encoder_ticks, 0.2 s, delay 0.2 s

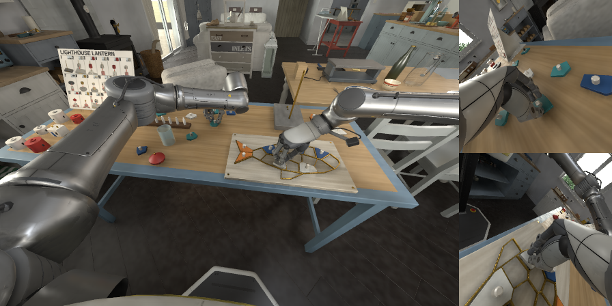R joints 87 71 -84 119 134 -45 -64, 525 -134 33, 6 17 -98, -31 94 14, 1, tips 17 41 134, 26 55 135, 7 60 136, -11 47 60. L joints 87 32 -87 77 63 -102 129, 774 165 13, 3 7 -100, -38 -92 -7, 21, tips 15 -31 134, 26 -68 136, 6 -69 136, -11 -43 71. Torso joints 555. Base. Head 7 45. Camera 137 9 441, 69 9 -72, 13 -99 0
3037,2855,1092,3397,3571,1531,1315,1,17,41,134,26,55,135,7,60,136,-11,47,60,3041,2414,1057,2919,2766,883,3510,21,15,-31,134,26,-68,136,6,-69,136,-11,-43,71,555,0,0,2048,2130,2564

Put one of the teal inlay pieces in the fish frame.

3036,2855,1088,3399,3568,1528,1319,0,13,49,131,25,53,135,7,53,132,-11,46,60,3038,2415,1057,2920,2765,885,3512,0,17,-38,135,26,-59,136,6,-60,136,-11,-43,71,555,0,0,2048,2130,2564
